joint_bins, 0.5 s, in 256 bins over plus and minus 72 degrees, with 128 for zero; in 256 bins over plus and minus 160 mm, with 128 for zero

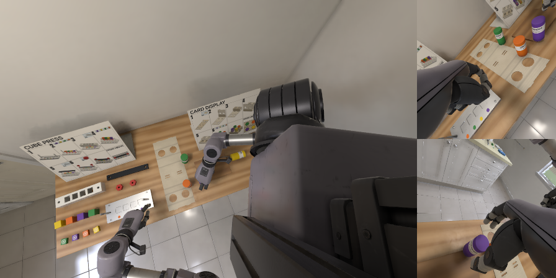R joints -34 14 108 -129 66 95, 184 -134 1023, 0 0 -100, 25 97 0, 72, tips 15 3 124, 24 90 125, 5 90 125, -11 40 66, -27 37 60. L joints 11 0 79 -151 86 97, 442 91 1052, -2 14 -99, -14 98 14, 0, tips 33 -78 95, 26 -110 121, 5 -40 64, -11 -38 59, -27 -36 55. Torso joints 768. Base. Camera 167 -53 1853, 5 -33 -94, -99 -14 0

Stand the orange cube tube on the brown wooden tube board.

128 128 128 128 128 128 191 128 128 128 128 128 128 128 128 128 128 128 128 128 128 128 128 128 128 128 128 128 0 128 128 128 128 128 128 128 128 128 128 128 128 128 128 128 128 194 142 100
